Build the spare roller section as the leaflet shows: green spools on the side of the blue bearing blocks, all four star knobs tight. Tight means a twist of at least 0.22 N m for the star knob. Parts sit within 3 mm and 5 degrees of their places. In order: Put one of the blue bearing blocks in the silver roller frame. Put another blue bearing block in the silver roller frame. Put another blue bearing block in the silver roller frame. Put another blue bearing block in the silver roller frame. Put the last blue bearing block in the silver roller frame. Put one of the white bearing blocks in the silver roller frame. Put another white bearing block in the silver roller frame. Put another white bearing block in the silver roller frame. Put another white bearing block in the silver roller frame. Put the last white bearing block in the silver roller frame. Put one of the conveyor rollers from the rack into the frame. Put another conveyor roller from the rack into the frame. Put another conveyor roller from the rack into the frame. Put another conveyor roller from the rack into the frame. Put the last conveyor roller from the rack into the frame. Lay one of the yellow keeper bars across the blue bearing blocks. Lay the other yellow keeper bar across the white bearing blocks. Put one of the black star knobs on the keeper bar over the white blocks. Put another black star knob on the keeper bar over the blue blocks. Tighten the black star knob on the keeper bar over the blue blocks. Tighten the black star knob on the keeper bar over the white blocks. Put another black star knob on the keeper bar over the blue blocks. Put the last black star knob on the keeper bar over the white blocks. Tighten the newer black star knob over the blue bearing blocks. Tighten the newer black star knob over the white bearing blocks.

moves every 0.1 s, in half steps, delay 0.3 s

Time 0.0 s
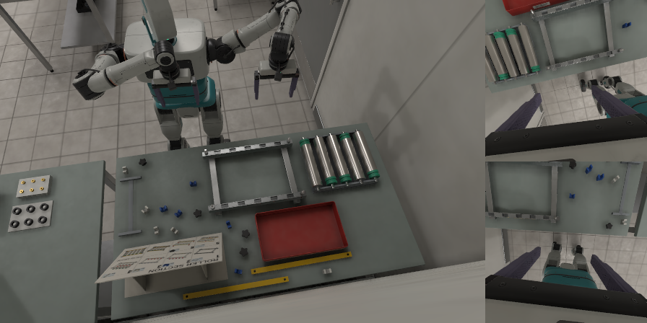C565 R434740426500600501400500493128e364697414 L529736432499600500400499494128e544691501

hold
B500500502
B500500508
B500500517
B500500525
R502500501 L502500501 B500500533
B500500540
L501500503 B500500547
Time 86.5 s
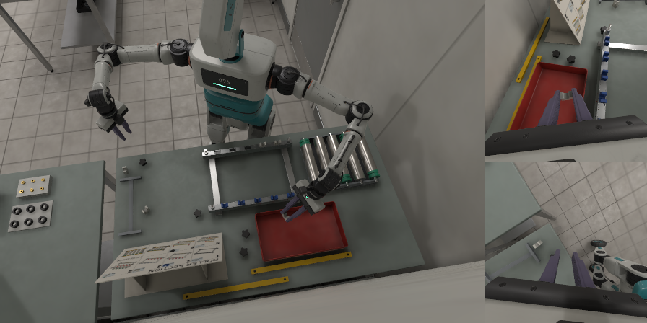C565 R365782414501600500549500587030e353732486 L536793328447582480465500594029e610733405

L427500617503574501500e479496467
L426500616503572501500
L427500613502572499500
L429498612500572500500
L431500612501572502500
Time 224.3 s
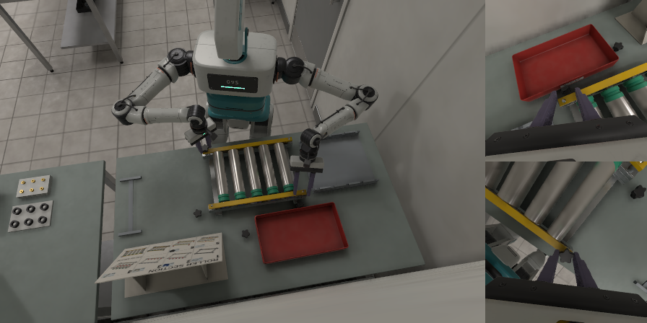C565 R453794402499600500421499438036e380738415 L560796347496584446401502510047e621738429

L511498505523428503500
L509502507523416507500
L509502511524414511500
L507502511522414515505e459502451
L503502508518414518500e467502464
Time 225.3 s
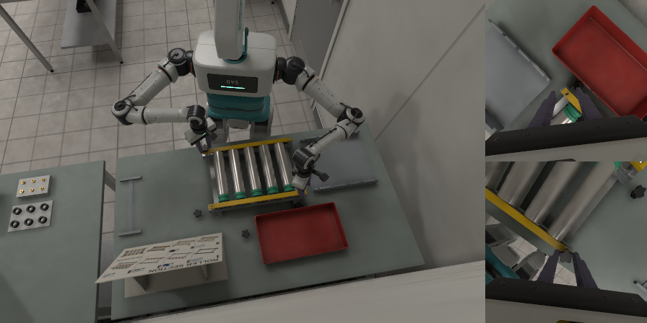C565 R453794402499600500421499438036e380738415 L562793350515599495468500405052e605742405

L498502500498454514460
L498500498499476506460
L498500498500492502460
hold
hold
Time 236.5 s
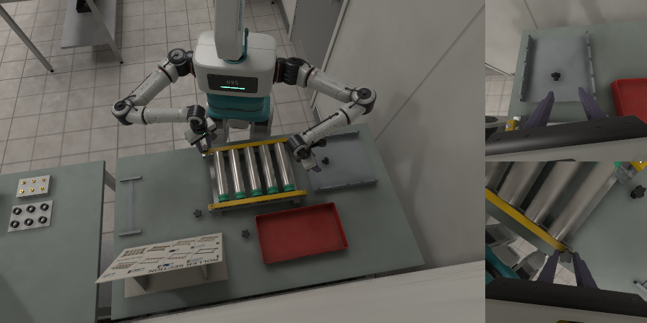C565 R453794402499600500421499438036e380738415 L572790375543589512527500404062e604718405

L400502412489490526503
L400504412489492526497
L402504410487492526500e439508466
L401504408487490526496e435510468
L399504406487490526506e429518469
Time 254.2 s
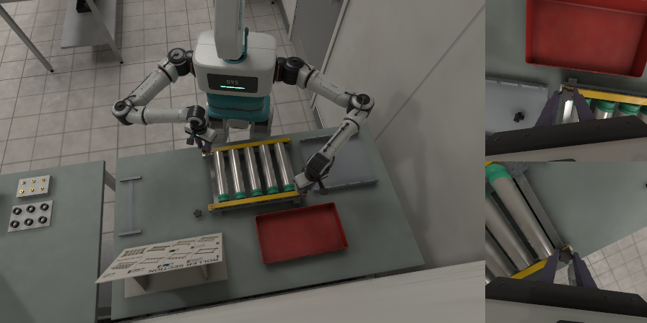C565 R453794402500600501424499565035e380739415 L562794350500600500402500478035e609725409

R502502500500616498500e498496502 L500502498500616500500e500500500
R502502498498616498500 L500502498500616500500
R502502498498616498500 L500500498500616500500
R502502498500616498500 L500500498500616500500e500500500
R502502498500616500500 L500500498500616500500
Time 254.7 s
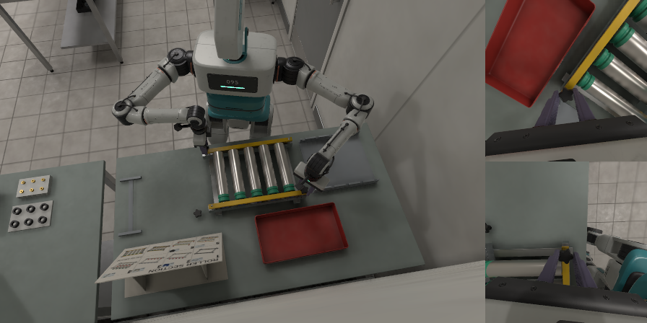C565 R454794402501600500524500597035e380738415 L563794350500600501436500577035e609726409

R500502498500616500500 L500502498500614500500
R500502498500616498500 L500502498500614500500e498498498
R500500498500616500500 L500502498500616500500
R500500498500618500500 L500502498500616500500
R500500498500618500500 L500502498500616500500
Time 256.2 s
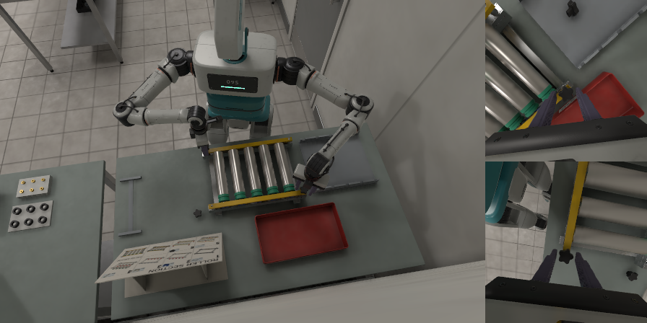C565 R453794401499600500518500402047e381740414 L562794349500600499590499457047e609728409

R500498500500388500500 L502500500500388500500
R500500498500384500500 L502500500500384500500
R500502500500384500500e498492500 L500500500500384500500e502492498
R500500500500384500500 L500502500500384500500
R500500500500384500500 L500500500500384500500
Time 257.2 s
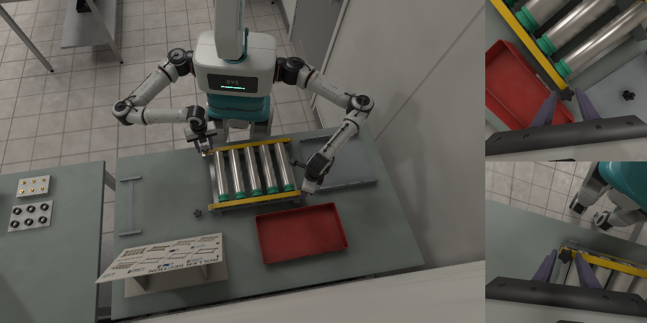C565 R454794402501600499592499539047e380739415 L563794350501600500523500597047e609727409

R498500500500384502500 L500500500500386500500e498496498
R500500500500384502500 L500500500500386502500
R500500500500384500500 L500500500500384502500
R500498498500384500500 L500500500500384500500e500498500
R500500500500384500500 L500500500500384500500
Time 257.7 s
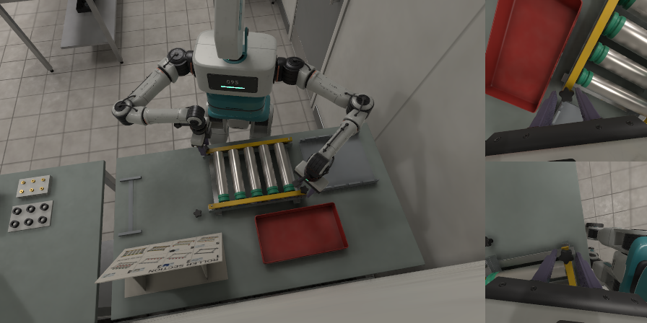C565 R454795402501600500497500600047e380739415 L563794350500600500418500557047e609726409

R500500500500384500500 L500500500500384500500
R500500500500384502500 L500500500500384500500e498494498
R500500500500384502500e503492496 L498500500500384500500
R500500500500384500500 L500500500500384502500
R500498500500386500500 L500500500500386502500
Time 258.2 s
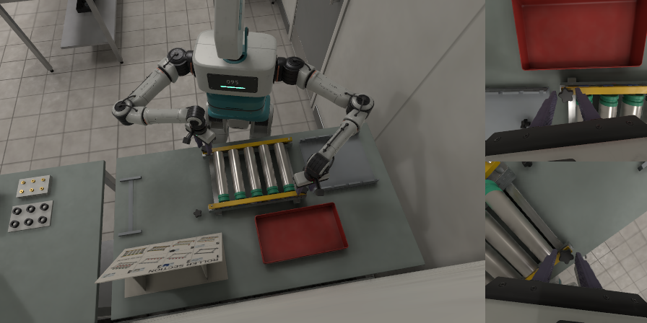C565 R453794402501600501415500553047e380739415 L562794350500600500407500462047e609726409

R500500502500386500500 L500500500500386500500e500496500
R500500500500384500460 L500500500500384500460
R500500500500384500460 L500500500500384500460
R500500500498392502460 L500500500500392500460e502496504
R500500500498432502500 L500500500500432500500
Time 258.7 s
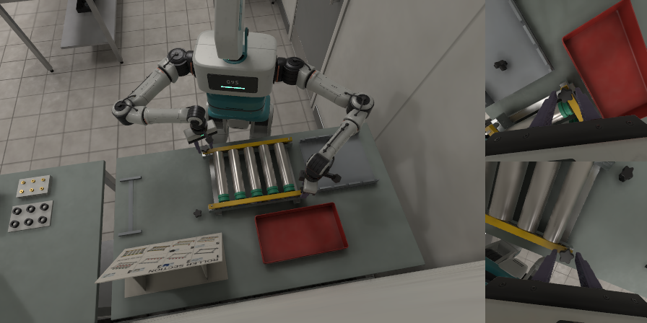C565 R453794402500600501414500449047e380738415 L562794350500600500491500400047e609725409

R500500498500476500462 L500500500500476500490
R500500498 L498500500498498500490
L498500500498500500490
L498500500500500500500
hold
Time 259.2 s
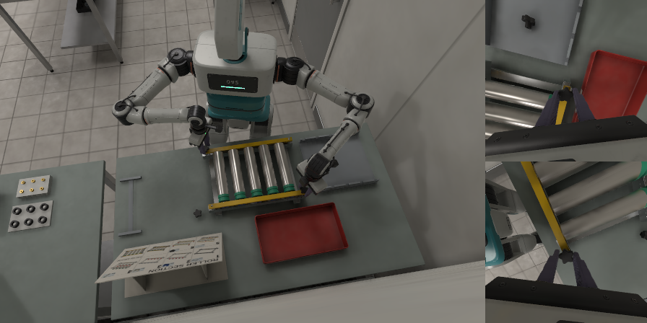C565 R453794402499600500461500408035e380738415 L562794349500600499551499414035e609725409

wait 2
R500500498500550500500 L498500498500550500500
R500500498500598500500 L498500498500598500500
R500500498500616500500 L498500498500616500500e500500500
R502500498500616500500 L498500496500616500500
R500500500500616500500 L498500498500616500500
R500500500500616500500e498494500 L498500498500616500500e500498500
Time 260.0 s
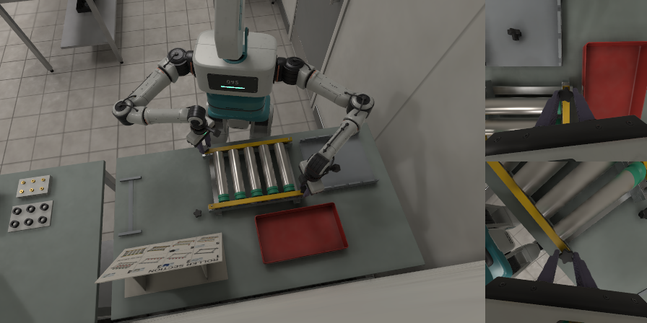C565 R453794402499600500424500435035e381739414 L562794350500600499508499400035e609725409

R500500500500614500500 L498500498500616500500
R502500498500614498500 L498500498500616500500
R502500498500616500500 L500500498500616500500
R502500498500616500500 L500500498500616500500e500500500
R500500498498616498500 L500500498500616500500
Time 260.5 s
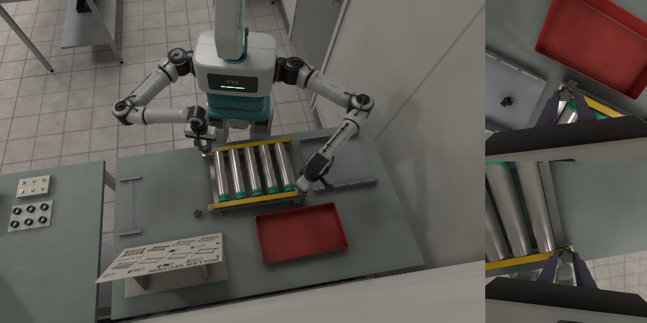C565 R453794402500600501407500538035e381738415 L562794350499600500415499448035e609726409

R500500498498616498500 L500500498500616500500
R500500498500616498500 L500500498500616500500e500500500
R500500498500616498500 L500498498500616500500
R500500498500616500500 L500498498500616500500
R500500498500616500500 L502498498500616500500e502498504
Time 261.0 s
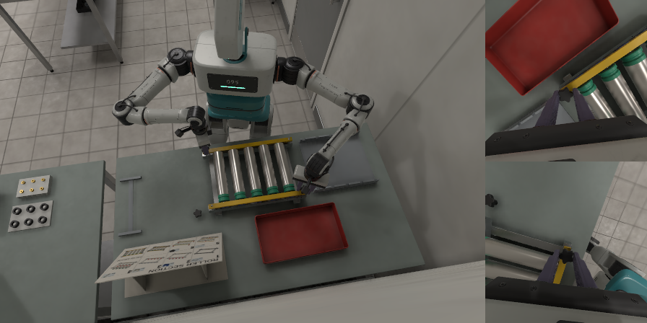C565 R454794402501600500491500600035e380739415 L562794351499600501415499552035e609726409

R500500498498616500500e496496501 L502498498500616500500
R500500498498616500500 L502498498500616500500
R500500500498616500500 L502498498500616500500
R500502500498616500500 L502498498500614500500
R500502500500616500500 L502498498500614500500e498496498
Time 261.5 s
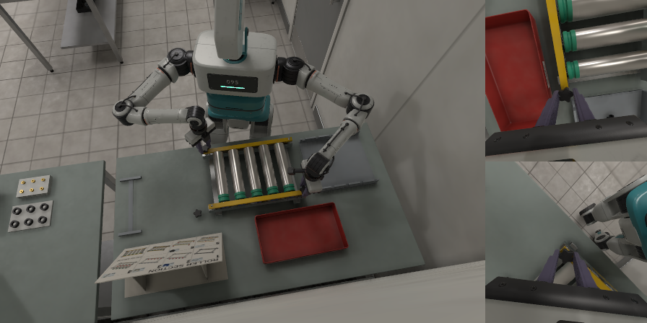C565 R454795402501600499585500553035e380739415 L563794351500600501507499600035e609726409

R500500500500616500500 L502500498500616500500
R500500500500616498500 L501500496500616500500
R500500500500616498500e498494502 L501500496500616500500
R500500500500616500500 L501498496500616500500
R500502500500608500514 L499498496500608500514
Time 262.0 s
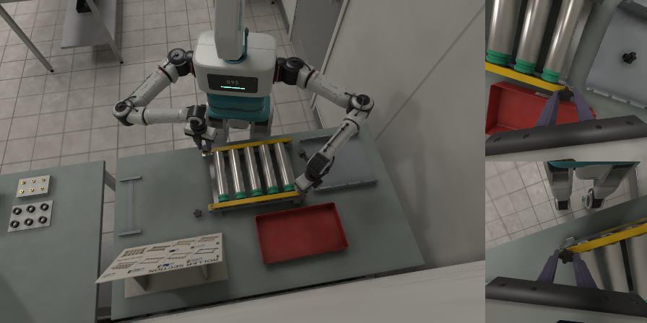C565 R453795402500600499586500449035e380740415 L563795350501600500592499539035e609727409

R500502500500566500512 L499498496500568500512
R500500500500524500500
hold
hold
hold
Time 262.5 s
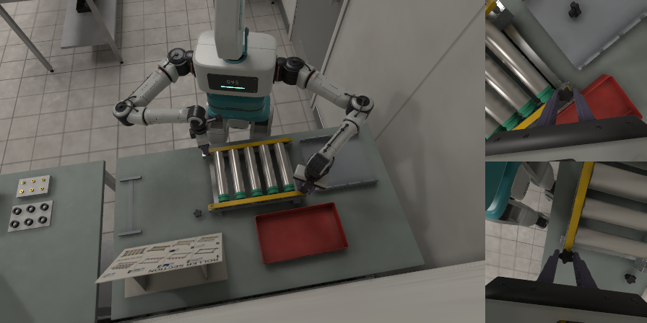C565 R453795402499600499521500402041e381740415 L563795349501600500591499458035e609728409

R500500500498490500500 L500500502500492500500
R500502500498450500500 L500500502500452500500e502492504
R500502498500408500500 L498500502500408500500
R500500498502388500500 L498500500500388500500
R500500500500386500500 L500502502500384500500
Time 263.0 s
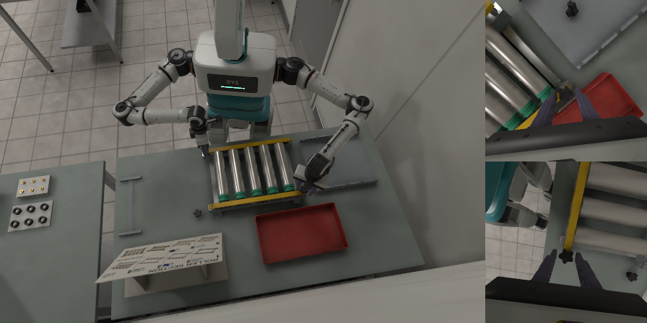C565 R453795402499600499526499404047e380740415 L563794349501600499593499463047e609727409

R500500500500384500500 L500500500500384500500e500498500
R500500500500384500500 L500500500500384500500
R500500500500384500500 L500500500500384500500e498494498
R500500500498384500500 L500502500500384500500
R500498500498384500500 L500500500500384500500
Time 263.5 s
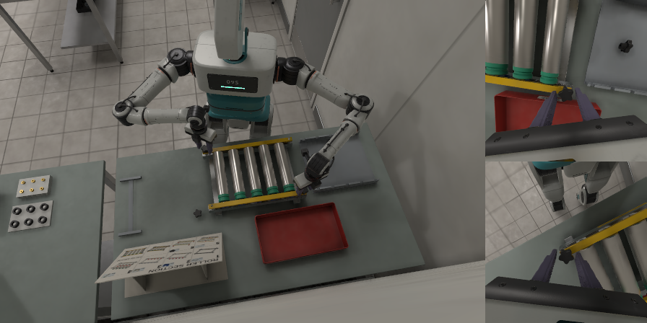C565 R453795401500600499597500475047e380740415 L563794350501600500578499563047e609727409

R500498500500384500500e500492500 L500500500500386500500
R500500500500386502500 L500500500500386500500
R500500500500386500500 L500500500500384500500e500496500
R500500500500384500500 L500500500500384500500
R500500500500384500500 L500500500500384500500e498494498
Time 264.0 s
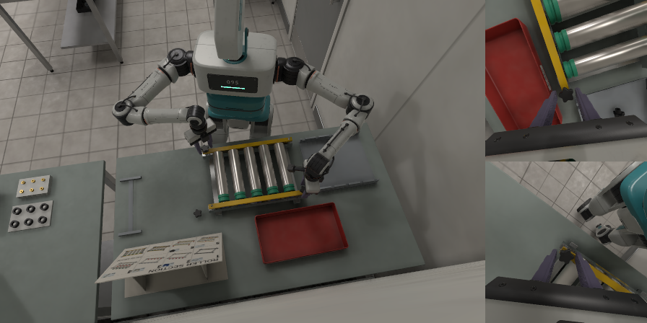C565 R454795402501600499574500567047e380739415 L563794350500600500491500600047e609727409

R500500500500384500500 L500500500500384500500
R500498500500384500500 L500498500500384500500
R500500500500384500500 L500500500500384502500
R500502500500384502500 L500502500500384502500e500496500
R500500500500384502500 L500500500500384500500
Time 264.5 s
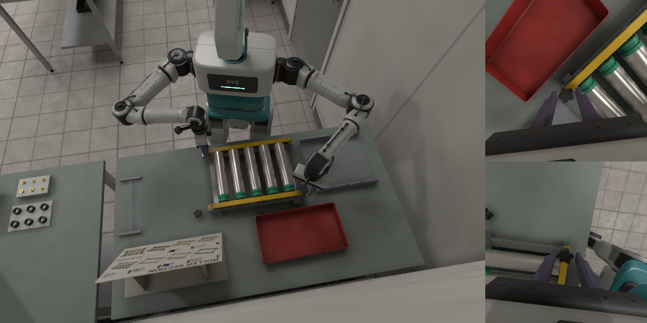C565 R454795402501600500465500593047e380739415 L562794350500600500404500527047e609726409

R500500500500384500500 L500500500500386500500
R500500500500386500500 L500500500500386500500e498496498
R500500500500386500500e496492501 L500500500500384500500
R500498500500384500500 L498498500500384500500
R500500498500384500460 L500500500500384500460
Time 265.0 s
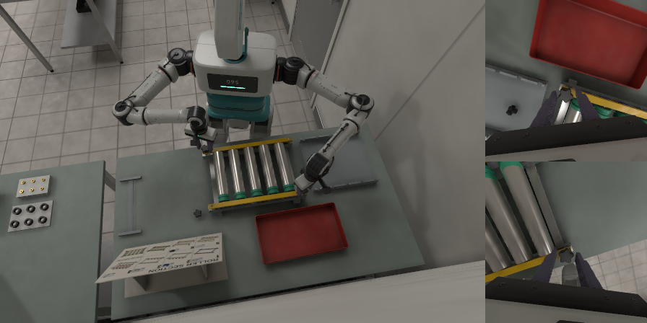C565 R453795402500600501402500522047e380739415 L562794350500600500424499435047e609726409

R500500500500384500460 L500500500498384500460
R500500500498392500460 L500500500498392500460e502494504
R500500500498434500500 L500500500500434500500
R500500500500476502500 L500498500500476500460
R500500502502496500464 L501498496498496500490
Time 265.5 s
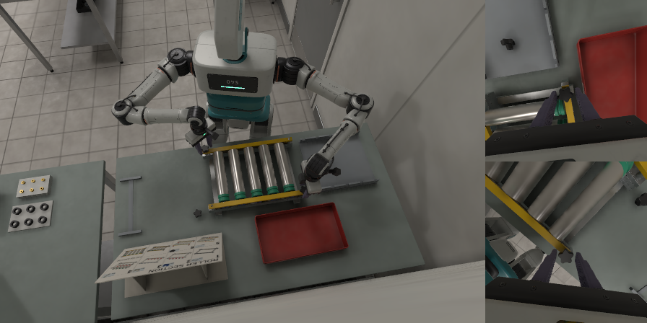C565 R453795402499600500444500417047e380738415 L562794349501600499533499406047e609725409

R500500502500500500500 L501498496498500500490
L501498496498502500490
hold
hold
hold
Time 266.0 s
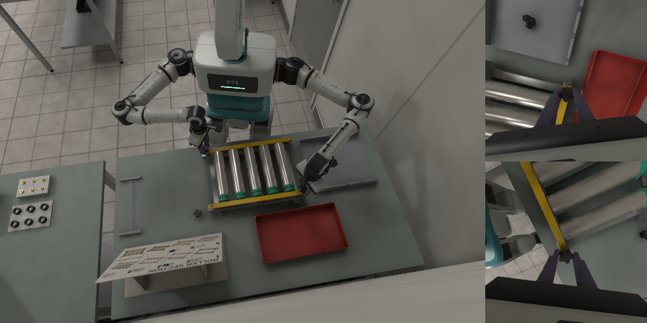C565 R453795402499600499461499408035e380738415 L562794350501600500552499414035e609724409

hold
R500500502500550500500 L501498496498550500500
R502500500500598500500 L502498498498598500500
R500500500500616500500 L502498498500616500500
R500500500500616500500 L502498498500618500500e500502500
R500500500500616498500 L502498498500618500500
R500500500500616498500e498496502 L502498498500618500500e500500500
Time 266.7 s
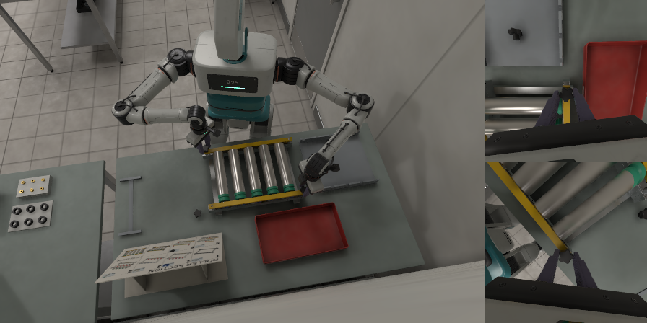C565 R453795402499600500424499435035e380739415 L562794350500600500508500400035e609726409

R500502500500616498500 L501498496500618500500
R500502500500616498500 L501498496500618500500
R500502500500616498500 L501500496500618500500e498496498
R500502500500616498500 L501500494500618500500
R500502500500616498500 L499500494500618500500
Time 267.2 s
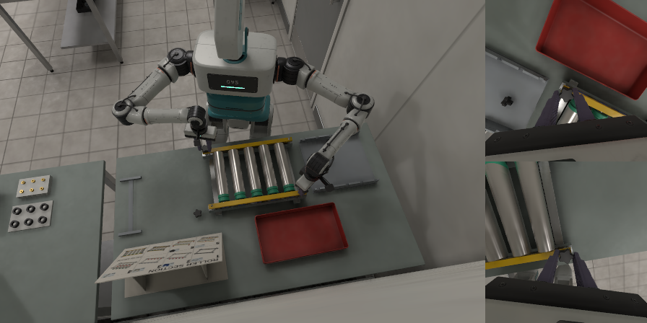C565 R453795402499600501404499527035e380738415 L562795351500600500421499439035e609726409

R502502500498616498500 L499500494500618500500
R502502500498616498500e496496502 L499500494500618500500e500498498
R502502500498616498500 L499500494500618500500
R502502500500616500500 L499500494500618500500
R502500500500616500500 L498500496500618500500
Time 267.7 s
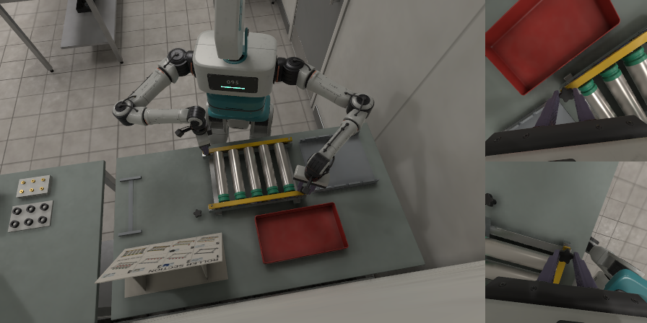C565 R454795402500600501480499598035e380739415 L563795351500600500409499542035e609727409

R502500500498616500500 L498500496500618500500e498496498
R500500498498616500500 L498500496500618500500
R500500498500616500500 L496500497500618500500
R500502498500616500500 L496500499500618500500
R500502498500616500500e500496500 L498500498500618500500e498498498
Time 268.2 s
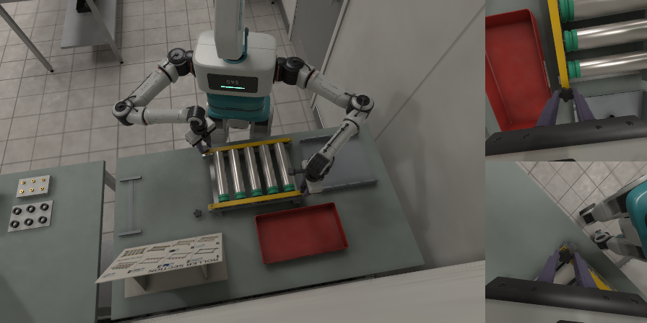C565 R454795402501600499585500553035e380740415 L563795350500600501507499600035e609726409

R500500498500616500500 L498500498500618500500
R500500498500616500500 L498500498500618500500
R500500500500616500500 L498500498500618500500
R500500500500616500500 L500500498500618500500e500500500
R500500500500608500514 L500500500500610500515
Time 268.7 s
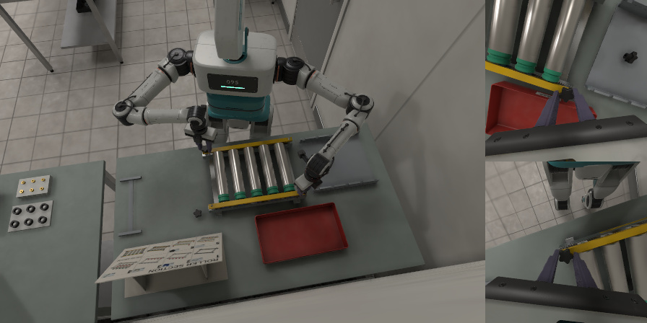C565 R454795401500600499586500449035e380740415 L563795349501600500592499540035e609727409

R500500500500566500512 L500500498500568500512
R500500500500522500500 L500500498500524500500
hold
R502500500498500500500
hold
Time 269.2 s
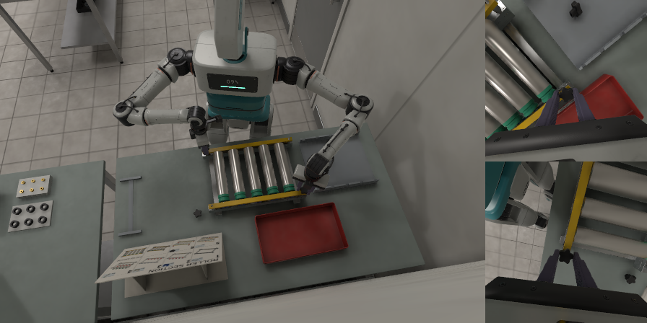C565 R453795401499600499520500402035e381740415 L562795349500600500590499457048e609727409

R500500500500492500500 L500500500500492500500
R498500500500454500500 L500500500500452500500
R498500500500414500500 L502500500500410500500e502494504
R500500500500396500500 L502500500500390500500
R500500500500392500500 L502498498500384500500
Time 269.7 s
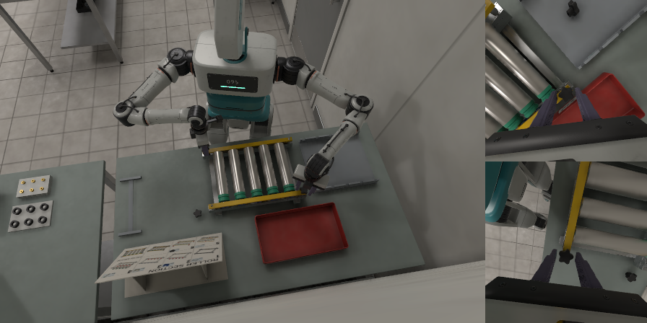C565 R453795401499600499521499402047e381740415 L562795349500600500591499459047e609728409

R500500500500392500500 L502500500500384500500
R500500500500392500500 L500500500500384498500e498494498
R500500500500392500500 L498500500500384500500
R498500500500392500500e500490500 L498500500500384500500
R500500500500392500500 L500500500500384500500
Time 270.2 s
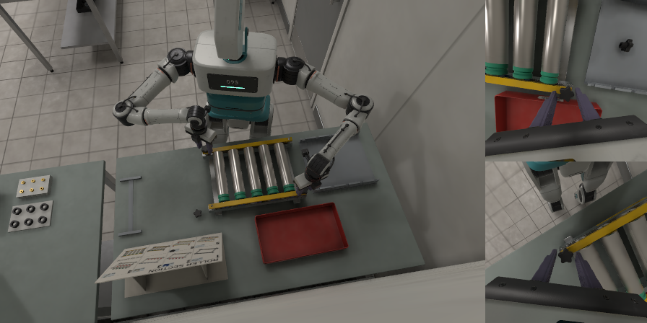C565 R454795401500600499595499468047e380740415 L563795349500600500578500562047e609727409

R500500500500392500500 L500500500500384500500e500496500
R500500500498392500500 L500500500500384500500
R500500500498392500500 L502500502500386500500
R500500500500392500500 L502500502500386500500e500498500
R500500500500392500500 L500500500500384500500
